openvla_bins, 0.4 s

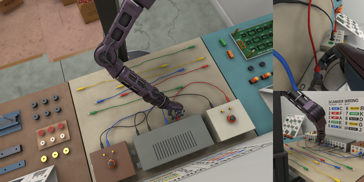R 205 134 937, 30 88 36, 93 -35 9, 2, tips 13 28 91, 16 48 92, 6 38 53, -8 36 47, -18 35 43. Base. Camera 965, -5 -36 -93

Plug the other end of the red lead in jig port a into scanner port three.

128 128 128 128 128 128 44 128 121 129 128 137 128 128 128 132 128 127 130 128 127 130 128 128 128
